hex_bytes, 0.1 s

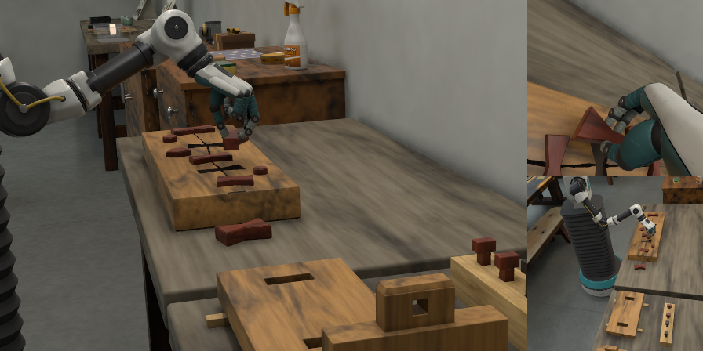R -69 319 1617, 0 100 0, 100 0 -9, 16, tips 16 29 124, 24 61 126, 6 60 125, -10 43 56, -22 42 51. Base. Camera 443, -1 24 97, 100 5 0

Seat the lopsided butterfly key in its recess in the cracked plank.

7DA7E87F980280391DFB6800800800800800800800800800800800800800800800800800800
